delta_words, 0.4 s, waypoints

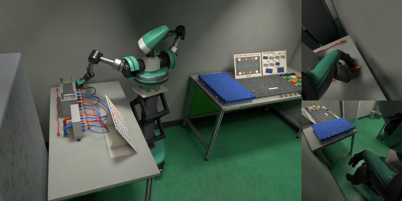R 167 953 2186, 20 87 45, 78 14 -61, 29, tips 15 25 124, 24 69 125, 6 68 125, -10 40 66, -21 39 59. L -639 1227 1994, -17 94 29, 94 7 33, 21, tips 16 -29 125, 24 -65 125, 6 -65 125, -10 -40 66, -21 -39 59. Base. Camera 2093, 4 56 83, 100 -8 0

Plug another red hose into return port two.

R left 1 close 1t500500500i500501500m500500500r500500500l500500500 L left 1 down 2 near 1 tipaway 0 close 20t499495500i499504500m500505500r500500500l500500500 B500500500
